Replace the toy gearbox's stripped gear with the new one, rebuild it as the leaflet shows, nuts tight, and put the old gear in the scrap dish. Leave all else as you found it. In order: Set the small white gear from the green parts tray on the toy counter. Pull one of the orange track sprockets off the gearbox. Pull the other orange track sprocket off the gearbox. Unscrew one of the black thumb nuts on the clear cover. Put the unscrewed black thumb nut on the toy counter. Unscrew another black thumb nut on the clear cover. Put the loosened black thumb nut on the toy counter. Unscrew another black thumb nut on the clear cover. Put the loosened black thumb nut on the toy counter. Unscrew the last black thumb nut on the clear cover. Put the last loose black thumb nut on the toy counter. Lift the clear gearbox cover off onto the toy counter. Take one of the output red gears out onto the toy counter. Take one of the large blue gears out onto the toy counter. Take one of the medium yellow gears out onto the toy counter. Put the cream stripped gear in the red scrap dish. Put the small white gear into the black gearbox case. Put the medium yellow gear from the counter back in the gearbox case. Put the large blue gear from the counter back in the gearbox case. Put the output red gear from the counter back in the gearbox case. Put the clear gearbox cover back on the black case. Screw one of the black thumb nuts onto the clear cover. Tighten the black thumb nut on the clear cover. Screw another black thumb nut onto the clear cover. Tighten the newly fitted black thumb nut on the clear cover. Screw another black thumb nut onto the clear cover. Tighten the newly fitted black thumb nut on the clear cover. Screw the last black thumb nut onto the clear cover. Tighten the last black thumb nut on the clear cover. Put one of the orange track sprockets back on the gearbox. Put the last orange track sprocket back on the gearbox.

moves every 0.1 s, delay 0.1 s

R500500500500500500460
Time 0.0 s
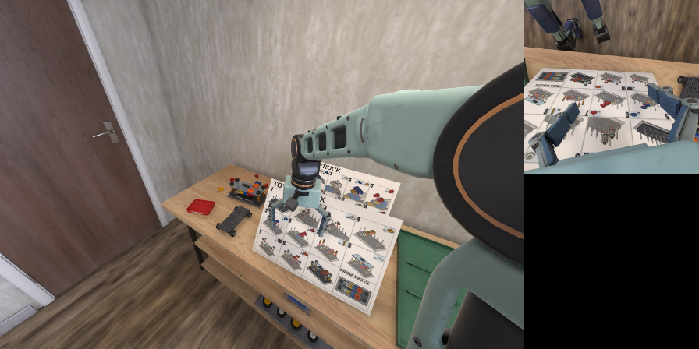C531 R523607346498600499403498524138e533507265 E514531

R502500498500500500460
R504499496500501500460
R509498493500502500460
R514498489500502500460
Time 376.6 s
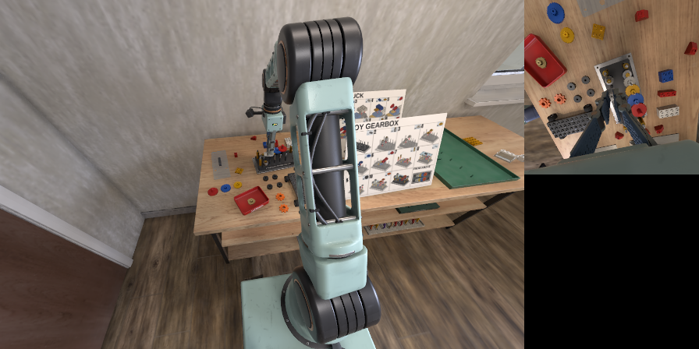C548 R504620398498600501481498598010e513518317 E492548

R500505500
R499504500
hold
hold
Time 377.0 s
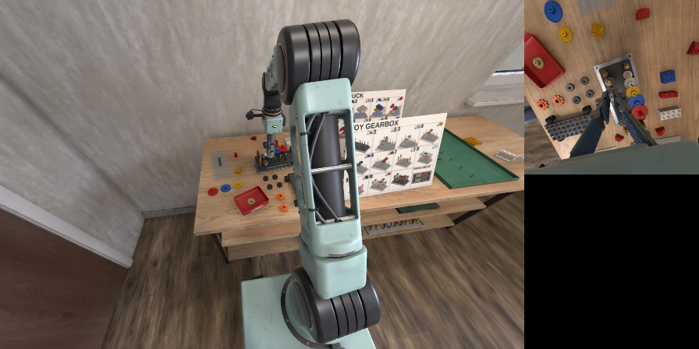C548 R504623398498600502481498598010e513519318 E492548

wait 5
R500501500
R500502500
R500502500
R500502500
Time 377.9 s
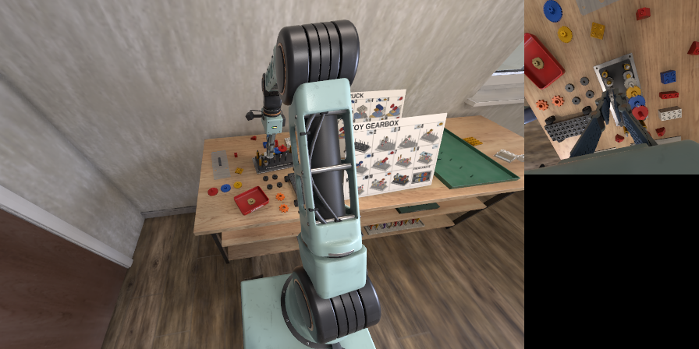C548 R504623398498600502481498598010e513519318 E492548

R500502500
R500502500
hold
R500501500
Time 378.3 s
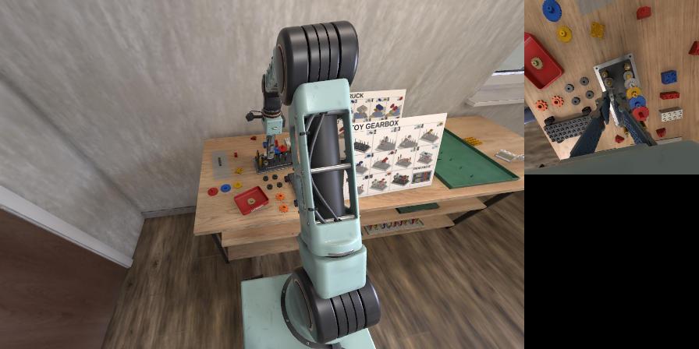C548 R504624398498600502481498598010e513519318 E492548

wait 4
R500501500
R500503500
R500505500
R500506500
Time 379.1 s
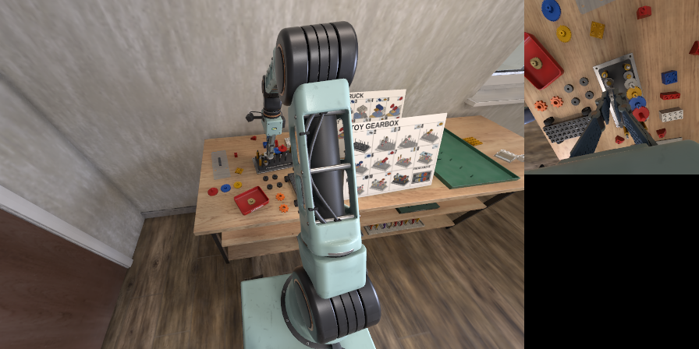C548 R504625398498600502481498598010e513519319 E492548

R500506500
R500506500
R500506500
R500506500
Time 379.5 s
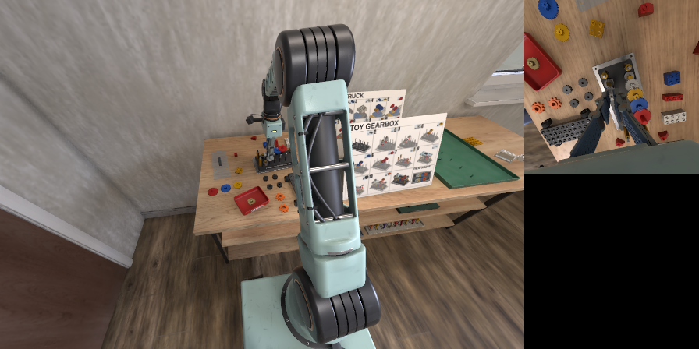C548 R504627398498600501481498598010e513520319 E492548

R500506500
R500505500
R500505500
R500503499
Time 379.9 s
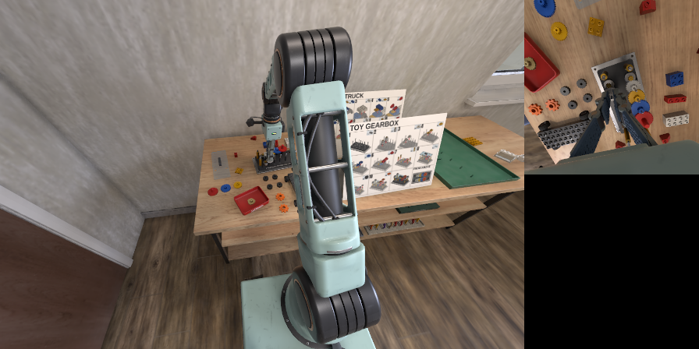C548 R504630398498600501481498598010e513521320 E492548

R500502499
R500501500
hold
hold
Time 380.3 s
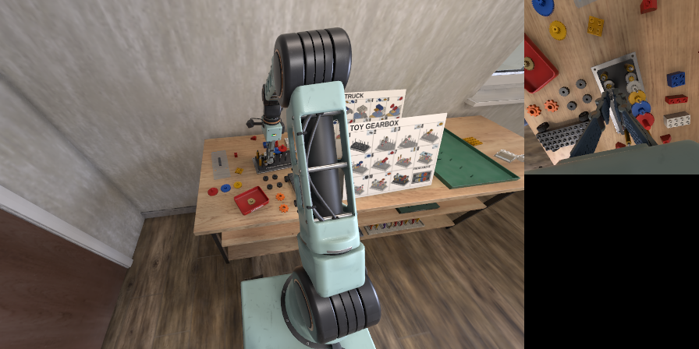C548 R504631398498600502481498598010e512521321 E492548

hold
hold
R500500500500500500514
R500500500500500500512
hold
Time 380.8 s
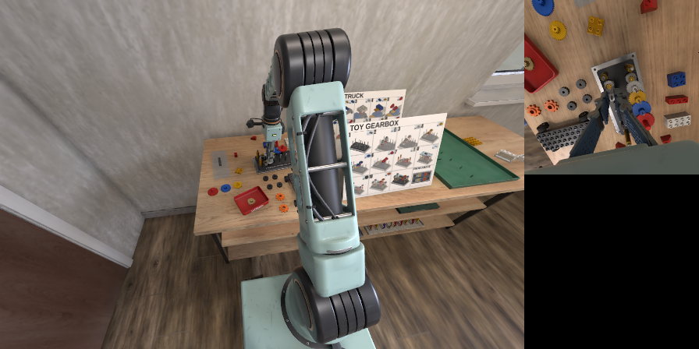C548 R504631398498600502481498598019e512521321 E492548

hold
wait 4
R500496500
R500492500
R500486500
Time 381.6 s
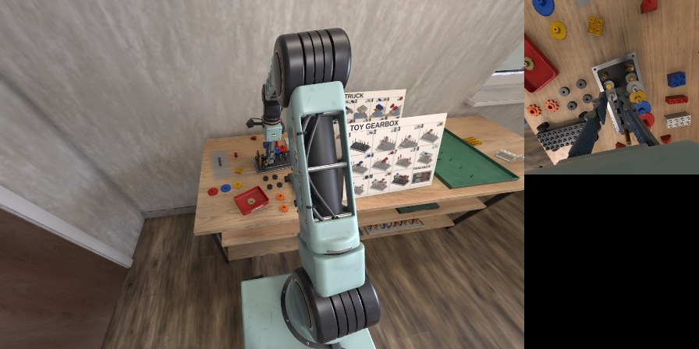C548 R504630398498600501481498598022e513521320 E492548

R499481499
R493477495500498500500
R486476490500496500500
R477485484500496500500
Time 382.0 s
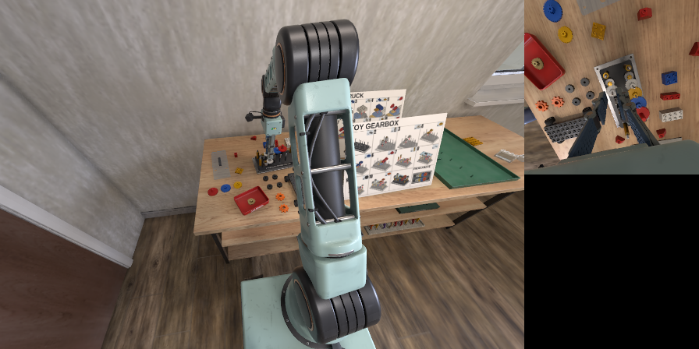C548 R503622397498600502480498598022e513518317 E492548

R471495479499496500500
R470504475e495492487
R472510472500499500500
R474513473
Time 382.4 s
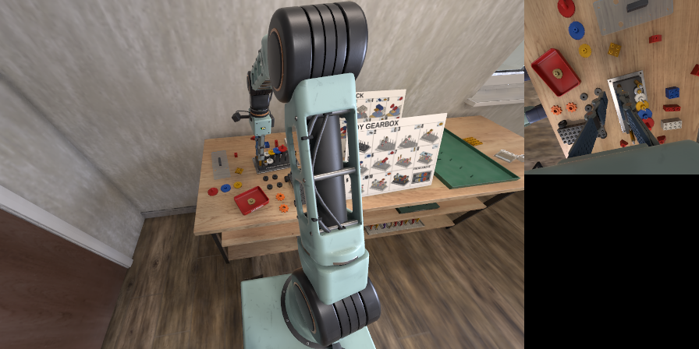C548 R491619388498600501475498597022e510514310 E492548

R473514474
R471516478
R469517481
R470519484
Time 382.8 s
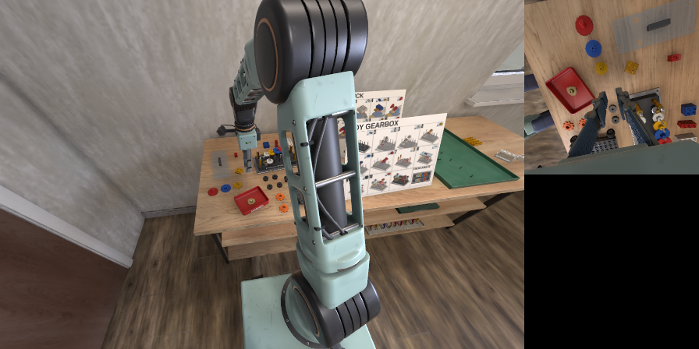C548 R479626377498600502475498597022e506512306 E492548

R475520486
R485521492
R494520497
R499515499
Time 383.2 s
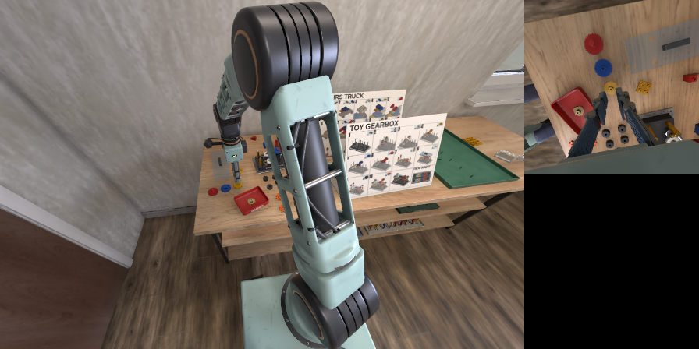C548 R469634372498600502475498597022e501515307 E492548

R500509499
R501505500
R501504501
R500505501
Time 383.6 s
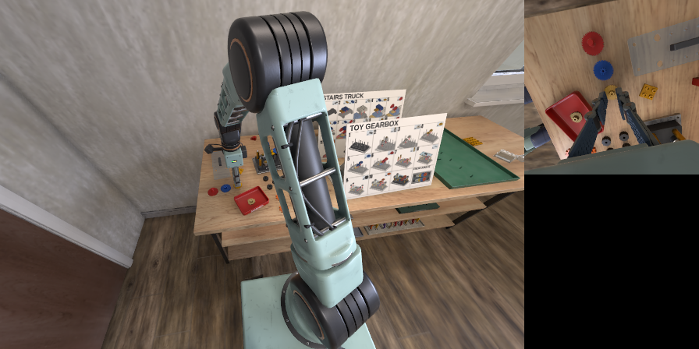C548 R468639371498600501475498597022e500516309 E492548

R500505500
R500504500
R500503500
R499502500
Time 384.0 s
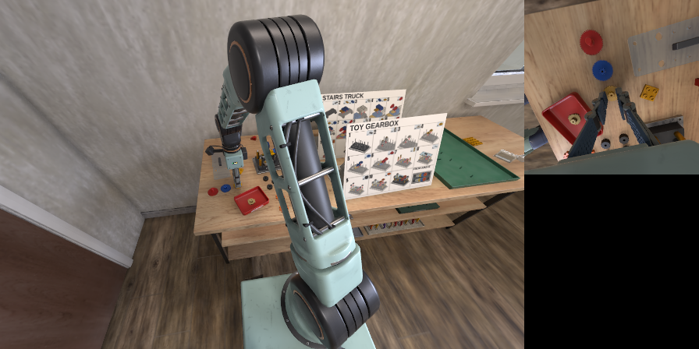C548 R469641372498600502475498597022e499517310 E492548

hold
R500500500
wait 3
R500500500500500500478
hold
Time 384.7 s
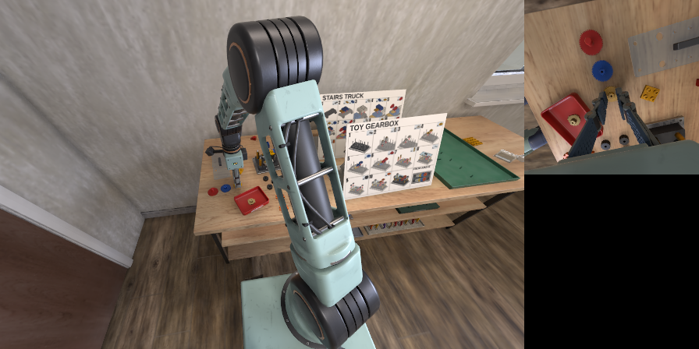C548 R468642371498600502475498597022e499517310 E492548

hold
hold
hold
hold
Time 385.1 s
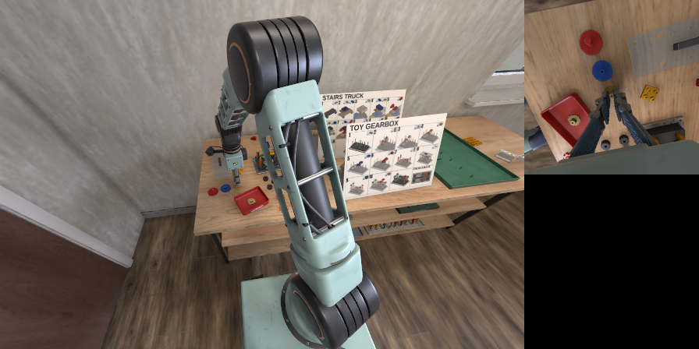C548 R468642371498600502475498597010e499517310 E492548

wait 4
R500497500
R500492500
R500485500
R500479501
